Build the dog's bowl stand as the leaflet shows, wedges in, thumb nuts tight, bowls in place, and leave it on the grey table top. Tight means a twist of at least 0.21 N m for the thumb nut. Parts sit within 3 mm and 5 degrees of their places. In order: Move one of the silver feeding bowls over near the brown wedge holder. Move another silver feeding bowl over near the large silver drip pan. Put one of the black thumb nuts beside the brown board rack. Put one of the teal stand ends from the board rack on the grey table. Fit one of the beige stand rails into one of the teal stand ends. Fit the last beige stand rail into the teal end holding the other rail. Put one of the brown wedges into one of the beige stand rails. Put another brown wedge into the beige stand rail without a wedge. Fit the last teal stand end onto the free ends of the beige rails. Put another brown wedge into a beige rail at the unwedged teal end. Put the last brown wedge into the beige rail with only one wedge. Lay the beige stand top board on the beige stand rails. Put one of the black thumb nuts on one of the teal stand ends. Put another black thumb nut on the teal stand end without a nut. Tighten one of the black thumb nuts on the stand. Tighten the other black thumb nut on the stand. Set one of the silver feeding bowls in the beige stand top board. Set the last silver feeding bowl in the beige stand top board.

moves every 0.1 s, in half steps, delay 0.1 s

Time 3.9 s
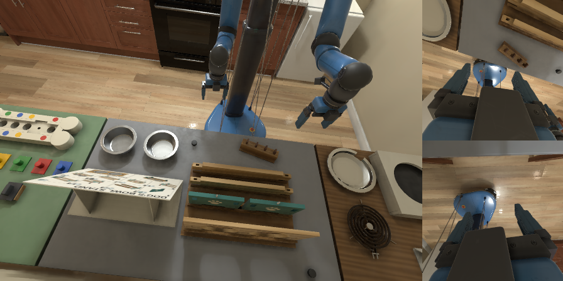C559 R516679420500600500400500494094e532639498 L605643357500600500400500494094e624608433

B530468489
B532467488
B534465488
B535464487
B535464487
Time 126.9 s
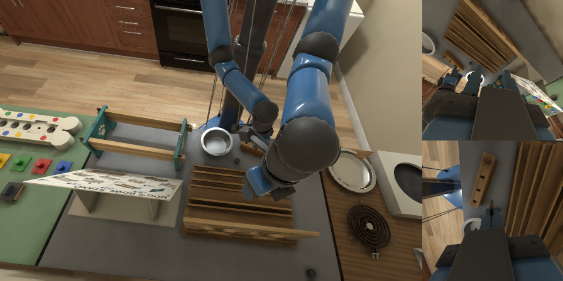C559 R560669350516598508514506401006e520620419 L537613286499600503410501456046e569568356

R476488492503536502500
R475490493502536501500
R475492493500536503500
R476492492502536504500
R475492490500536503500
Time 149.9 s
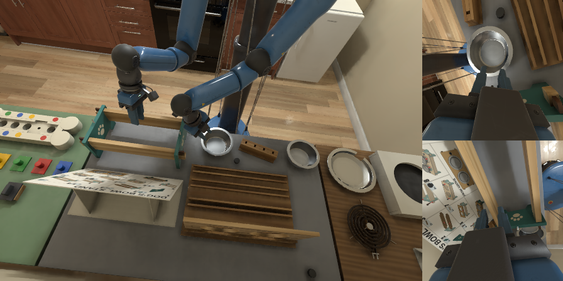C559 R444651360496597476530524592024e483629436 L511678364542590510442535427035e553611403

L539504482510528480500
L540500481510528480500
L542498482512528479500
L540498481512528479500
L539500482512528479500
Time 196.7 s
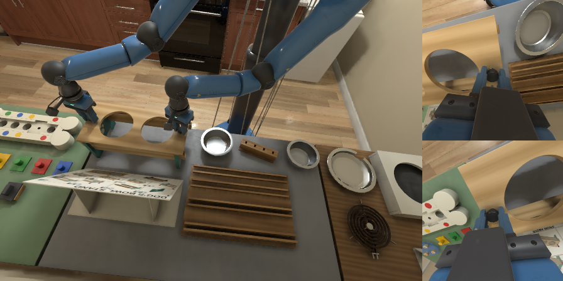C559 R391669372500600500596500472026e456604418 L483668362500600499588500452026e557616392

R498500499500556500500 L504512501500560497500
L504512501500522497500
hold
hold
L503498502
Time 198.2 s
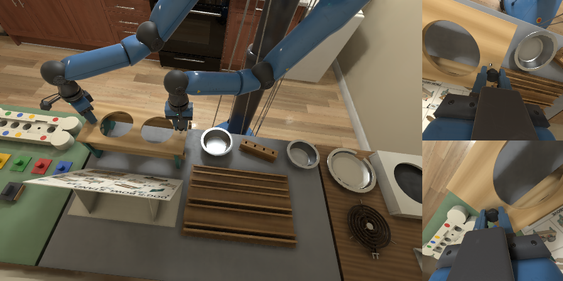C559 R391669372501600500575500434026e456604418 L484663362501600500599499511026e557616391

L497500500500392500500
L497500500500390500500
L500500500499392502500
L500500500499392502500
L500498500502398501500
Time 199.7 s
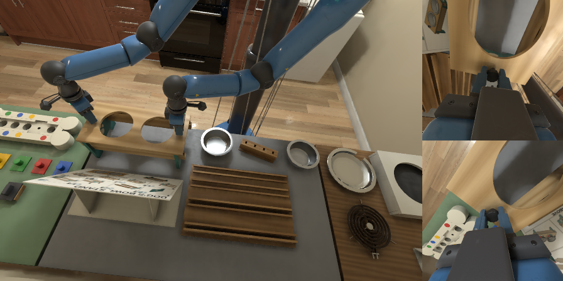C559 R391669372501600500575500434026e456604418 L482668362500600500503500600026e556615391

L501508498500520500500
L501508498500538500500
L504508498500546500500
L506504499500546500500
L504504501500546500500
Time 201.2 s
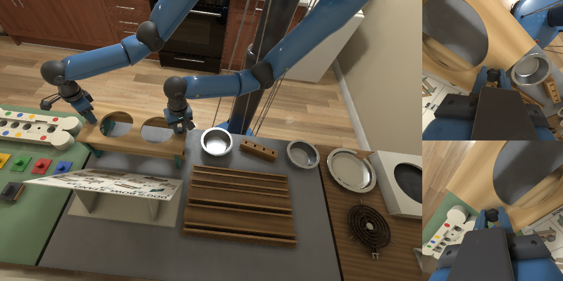C559 R391669372501600500576500434026e456604418 L482669363500600500594500535026e557616391

L504502498501596498500
L504502498501606498500
L504504498498608499500
L504504498498608499500
L504504498500600500500
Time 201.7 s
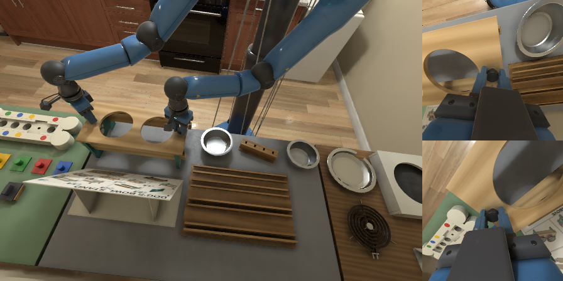C559 R391669372501600500576500434026e456604418 L483669363500600500584500445026e557616392

L504504498501560498500
L503504500500520497500
R498500499
hold
R498500499500500500515 L503504500500500500514
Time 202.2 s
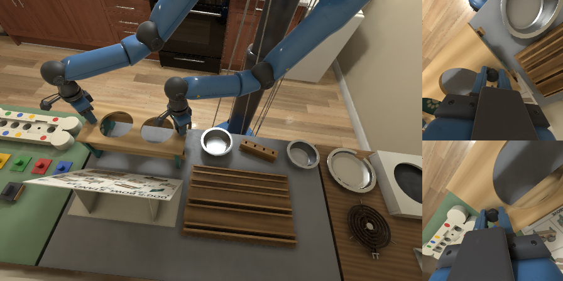C559 R391669372501600500576500434026e456604418 L483669362500600500558500418026e557616391

R498500499500500500510 L503504500500500500510
hold
hold
hold
hold
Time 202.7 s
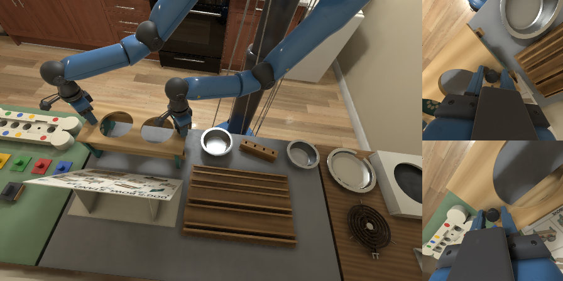C559 R391669372501600500576500434036e455604418 L483670362500600500557500418036e557616392

R502500501500494500500 L500498500500492500500
R502500501499456502500 L502498501500454500500
R502500501499416502500 L502500501500414500500
R502500501500398500500 L502500501500398500500
R501500498500394500500 L502500501500394500500
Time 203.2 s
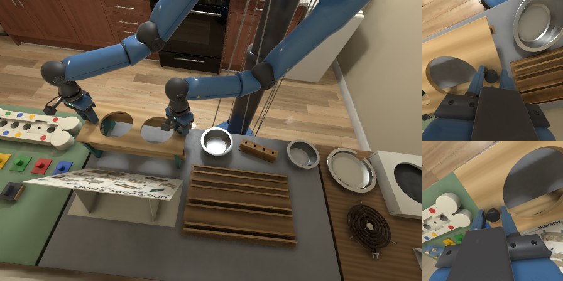C559 R391669372500600500596500472036e456604418 L483670362500600500587500450036e557616392

R501500498500394500500 L500500500500394500500
R500500500500394500500 L500500500500394500500
R500498500500394500500 L500500500500394500500
R500498500500394500500 L502500501500394500500
R500500500500394500500 L502498501500394500500
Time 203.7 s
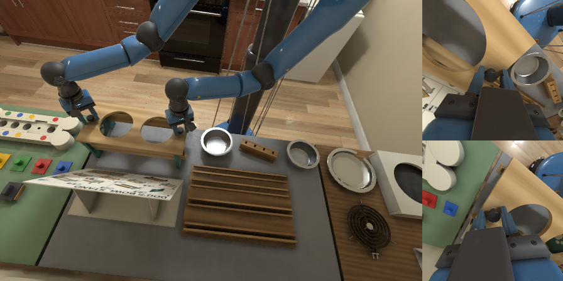C559 R391669371500600500574500567036e456604418 L483670362500600500588500548036e558617392

R502500501500394500500 L500498500500396500500
R502498501500394500500 L500500500500396500500
R502500501500394500500 L500500500500394500500
R500500500500394500500 L500500500500394500500
R500500500500396500500 L498498499500394500500
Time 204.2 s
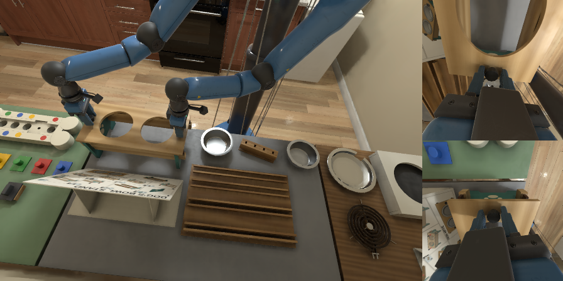C559 R391669372500600500482500598036e456604418 L483670362500600500506500600036e558617392

R500498500500396500500 L500498500500394500500
R500498500500394500500 L500498500500394500500
R500498500500394500500 L500500503500394500500
R500500500500394500500 L499500502500394500500
R500500500500394500500 L500500500500396500500
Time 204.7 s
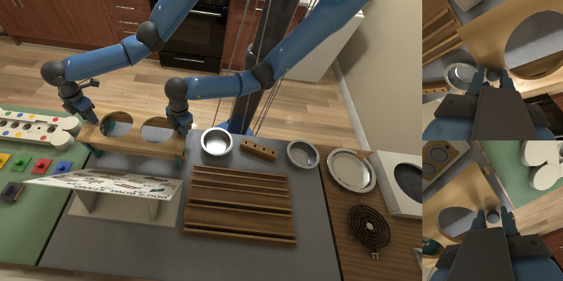C559 R391669371500600500407500537036e456604418 L483670363500600500418500558036e557616392

R500498500500394500500 L501500498500396500500
R502498501500394500500 L503500500500394500500
R503500500500394500500 L500500500499394502500
R503500500500394500500 L500500500499394502500
R500498500500396500500 L500498500500394500500
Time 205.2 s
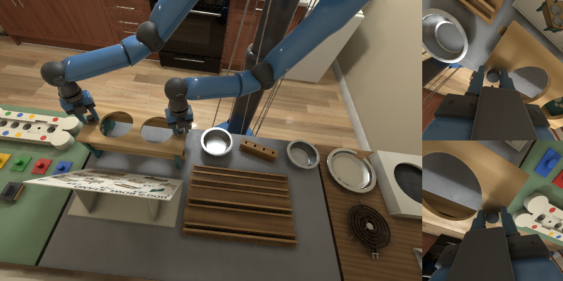C559 R391669371500600500420500440036e456604418 L483670362500600499408500461036e557616392

R500498500500396500500 L500498500500394500500
R500500500500402500500 L500498500500402500500
R500500500500438500500 L502500501500440500500
L500500500500480500500
hold
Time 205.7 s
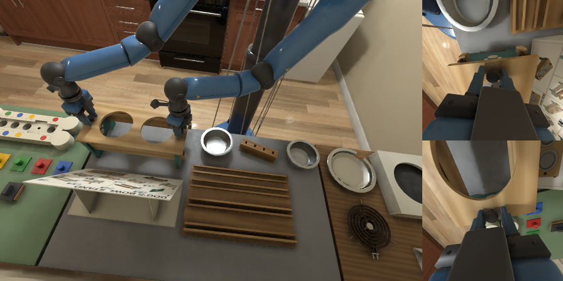C559 R391669371500600500484501401036e455604417 L483670362501600500461500408036e557616391

hold
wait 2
R502498501 L503500500
R504498501 L504500501
hold
hold
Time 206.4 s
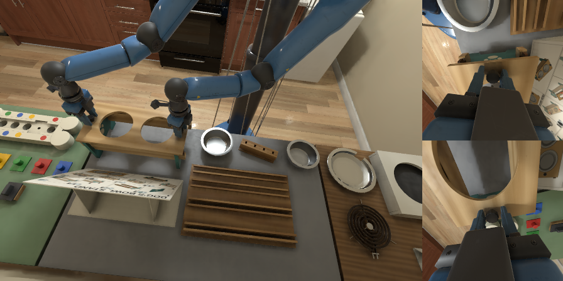C559 R391669371500600500484500401036e456604418 L483670362501600500461500408036e557616391

L500498500
hold
R499498502 L497496500
R498494503 L494492501
R498494503500498500464 L494492501500500500464
hold
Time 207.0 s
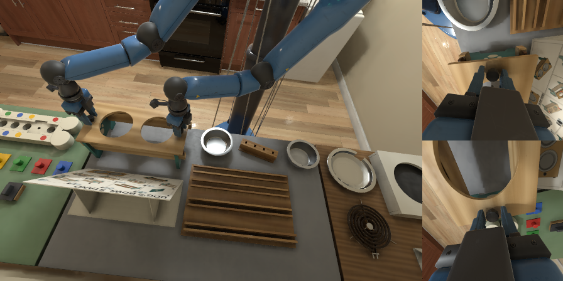C559 R391668372500600500484500401036e456604418 L483669362501600500461500408036e557616391

R499498502
hold
hold
hold
R502500501499526502500 L500500500499524502500
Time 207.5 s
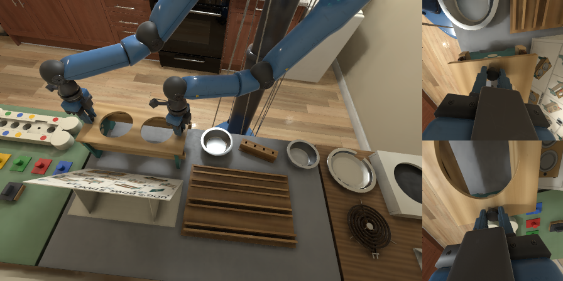C559 R391668372501600500485500401026e456604418 L482668362501600500461500408026e556616391

R502502501499568502500 L497502500500566500500
R503504500500596500500 L497502500500596500500
R503504500500604500500 L497504500502604501500
R503506500500606500500 L497504500502606501500
R503506500500606500500 L497504500502606501500
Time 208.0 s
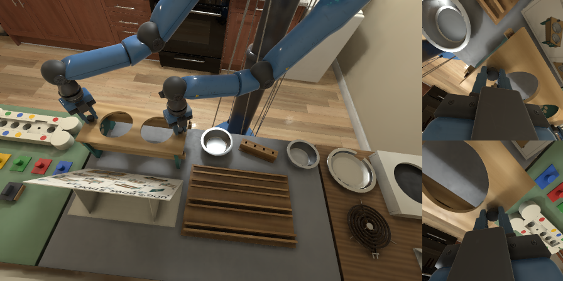C559 R391668372500600500422500438026e456604418 L482668362501600500409501458026e556615391

R503504500500606500500 L497504500500606500500
R500504500500606500500 L499504502500606500500
R500504500500604500500 L499504502502606501500
R500504500500606500500 L499504502502606501500
R500504500500606500500 L498504503502606501500
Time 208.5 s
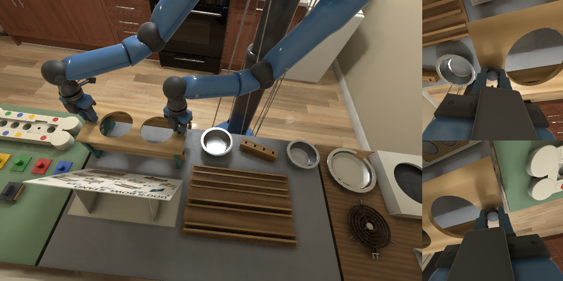C559 R391668372500600500406500533026e456605418 L482668362500600500416500555026e556615391

R500504500500606500500 L498502503501606498500
R500504500500606500500 L499502502501606498500
R500504500500606500500 L499502502503606500500
R500504500502606501500 L499504502502606501500
R500504500502606501500 L499504502502606501500
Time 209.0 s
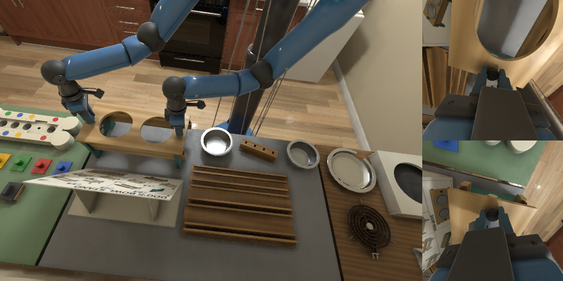C559 R391668372500600500479500598026e456605418 L482668362501600500502500600026e556615391

R500504500502606501500 L499504502501606498500
R500504500501606498500 L499502502501606498500
R500504500501606498500 L500502503500606500500
R502504501501604498500 L502502501500606500500
R502504501500604500500 L500502500501606498500
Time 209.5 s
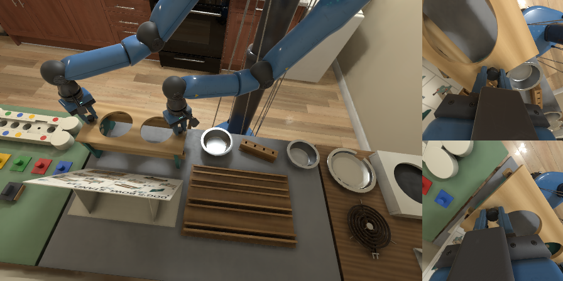C559 R391668372500600500565500576026e456604418 L482668362501600499580500559026e556615391

R502504501501606498500 L500502500501606498500
R502504501501606498500 L500502500501606498500
R502504501500606500500 L500502500501606498500
R502504501501606498500 L500502500500606500500
R502504501501606498500 L500502500500606500500
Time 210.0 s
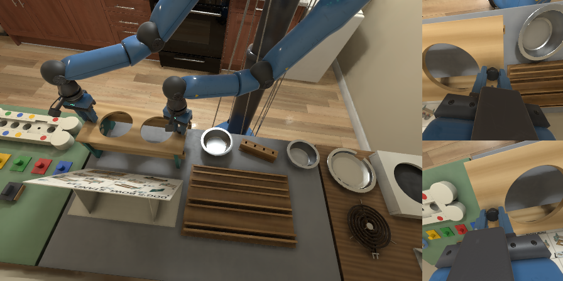C559 R391668372500600500597500476026e456604418 L482669362500600500589500454026e556615391

R502504501500582500500 L500502500501582498500
R502502501500538500500 L500502500500538500500
hold
hold
R502502501501500498515 L498502499500500500515
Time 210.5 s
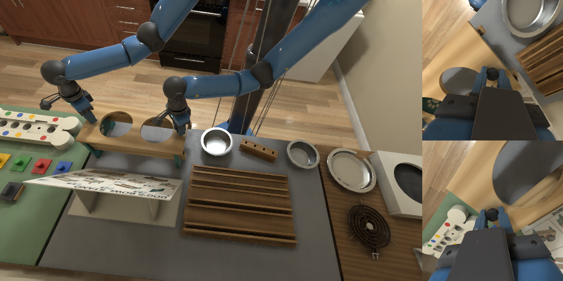C559 R391668372500600500576500435026e456604418 L482669362500600500557500418026e556615391

R502502501501500498510 L498502499500500500510
hold
hold
hold
hold
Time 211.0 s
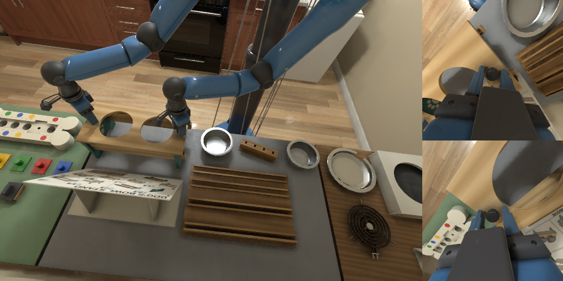C559 R391669372501600501576500434037e456604418 L482669362500600500557500418036e556615391

R500498500500494500500 L502498501500492500500
R502500501500456500500 L502500501500454500500
R502500501498414499500 L500502500498414499500
R500500500498396499500 L500500500498398499500
R500498500500394500500 L500498500500396500500
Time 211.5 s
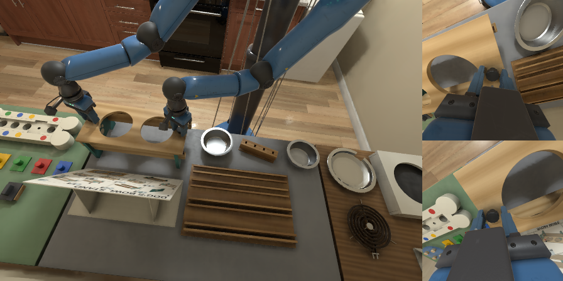C559 R391669372501600500596499473036e456604418 L482669362501600500587499451036e556615391

R500498500500394500500 L500500500500394500500
R500500500500394500500 L500500500500394500500
R500500500498396499500 L502498501499394502500
R502498501498396499500 L502500501498394499500
R502498501500394500500 L500500500500394500500
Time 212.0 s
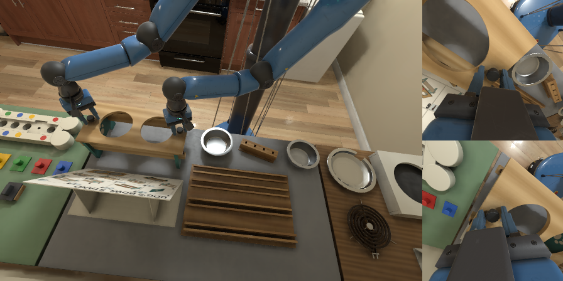C559 R391669372501600501574499567036e456604418 L482669362500600500588500548036e556615391

R500500500500394500500 L498498499500394500500
R500500500500394500500 L500500500500394500500
R500500500500394500500 L502500501500394500500
R501500498500394500500 L502500501500396500500
R501500498500394500500 L502500501500396500500
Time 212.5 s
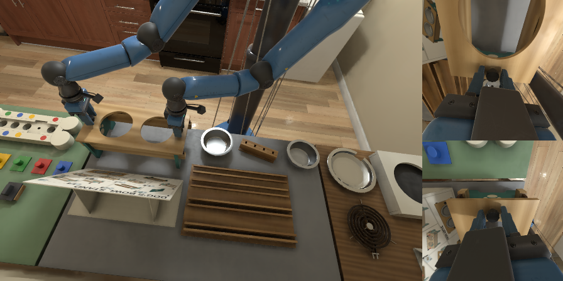C559 R391669372500600501482499598036e456605418 L482669362501600500506500600036e556615391

R500498500500394500500 L502500501500394500500
R499498502500394500500 L500500500500394500500
R500498500500394500500 L500498500500394500500
R502500501501396498500 L500498500500394500500
R500500500501396498500 L500500500498394499500
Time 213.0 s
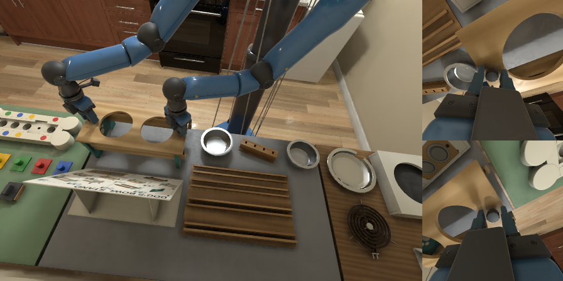C559 R391669372500600500407500536036e456605418 L482669362500600500418500558036e556615391

R500500500500394500500 L500500500498394499500
R500498500500394500500 L500498500499396502500
R502498501500394500500 L502498501499396502500
R502498501498394499500 L502500501500394500500
R500500503498394499500 L500500500500394500500
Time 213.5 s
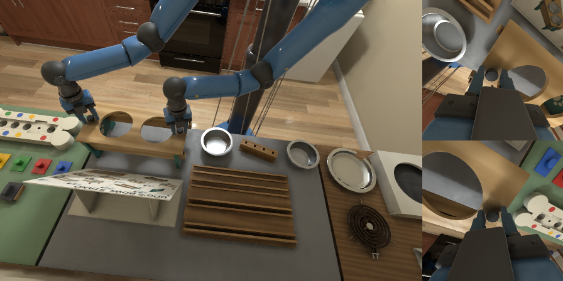C559 R391669372500600500420500440036e456604418 L482669362500600500408500461036e556615391

R499500502500394500500 L501498498500394500500
R500500500500402500500 L500498500500402500500
R501498498500440500500 L500500500500440500500
R500498500500480500500 L500500500499480502500
hold
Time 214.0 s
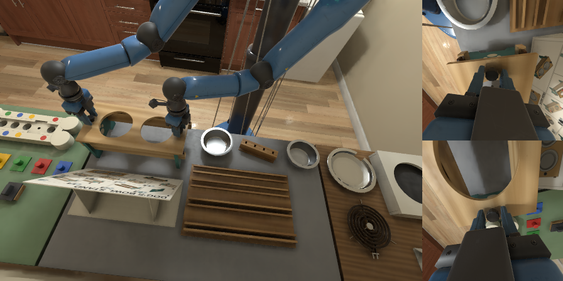C559 R391669372501600500485500401036e456604418 L482669362500600500461500408036e556615391

L502498501500500500500
hold
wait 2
R502498501500500500464 L500498503500500500464
hold
hold
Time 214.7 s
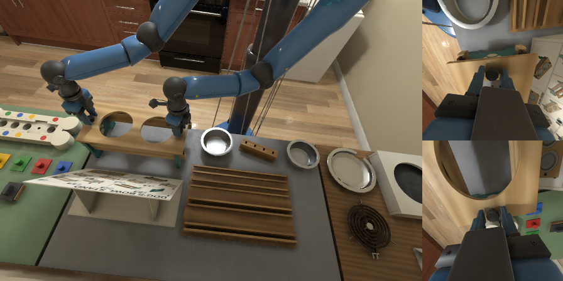C559 R391669372501600500485500401036e456604418 L482669362500600500462500408036e556615391

hold
hold
hold
R500500500500508500500 L500500500500508500500
R502500501500544500500 L500502500500546500500
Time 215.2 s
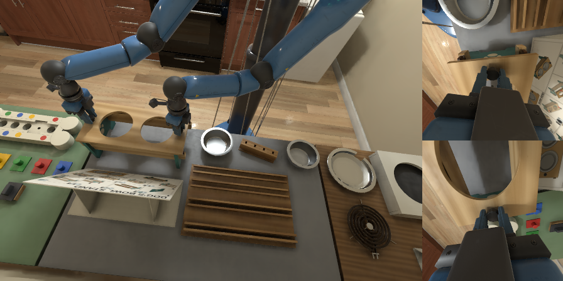C559 R391669372501600500485500401026e456604418 L482669363500600500462500408026e556616391

R502502501500584500500 L498504499500586500500
R504504501502602501500 L497504500500602500500
R504504501502606501500 L496506499498606499500
R504504501500606500500 L496506499500608500500
R503504500501606498500 L496508499499606502500
